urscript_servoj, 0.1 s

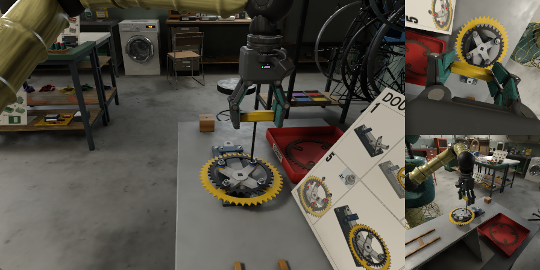R joints 122 -22 -84 109 60 -86 -121, 570 -539 1070, 0 -1 -100, -59 81 -1, 79. Torso joints 506. Base. Camera 75 -714 1312, 74 47 -48, 53 -85 0
servoj([2.1222, -0.3810, -1.4666, 1.8991, 1.0482, -1.5047, -2.1048])
rq_move(76)
set_torso([0.506])
set_base([0.000, 0.000, 0.0000])

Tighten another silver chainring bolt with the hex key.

rq_move(98)
set_base([0.000, 0.000, 0.0001])
